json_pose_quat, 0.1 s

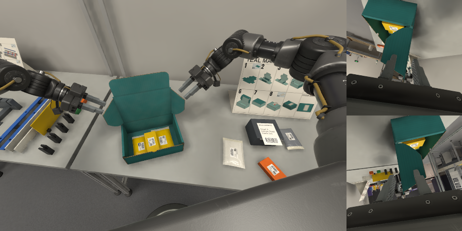R 570 -180 206, -19 79 -58, -98 -17 8, 42. L 571 170 207, -18 -79 -59, 98 -16 -9, 35. Head -14 52. Camera 122 -18 652, 60 -15 -79, -24 -97 0
{"right": {"position": [0.570, -0.180, 0.206], "rotation": [0.266, -0.669, 0.585, 0.373], "gripper": 0.042}, "left": {"position": [0.571, 0.170, 0.207], "rotation": [0.263, 0.667, 0.591, -0.369], "gripper": 0.035}, "head": [-0.246, 0.909]}

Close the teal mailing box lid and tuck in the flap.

{"right": {"position": [0.570, -0.167, 0.205], "rotation": [0.298, -0.645, 0.569, 0.413]}, "left": {"position": [0.581, 0.151, 0.204], "rotation": [0.295, 0.638, 0.599, -0.384], "gripper": 0.010}, "head": [-0.247, 0.909]}
